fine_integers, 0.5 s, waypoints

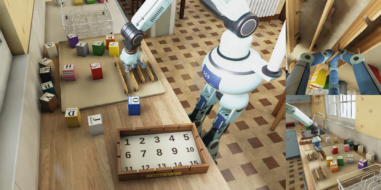R 515 -140 57, -5 -34 -94, 99 -16 0, 0, tips 0 -10 146, 5 4 146, -5 4 145. Base. Camera 863 754 764, -31 -66 -68, -90 43 0
51462,-13964,5658,21965,18772,-3842,0,0,-950,14599,481,423,14557,-494,423,14481,0,0,0

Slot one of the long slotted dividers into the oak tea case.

52633,-6403,11750,20771,19991,-3630,3554,0,1834,12652,-2572,-1457,11516,2581,-1457,11521,-20,1,0
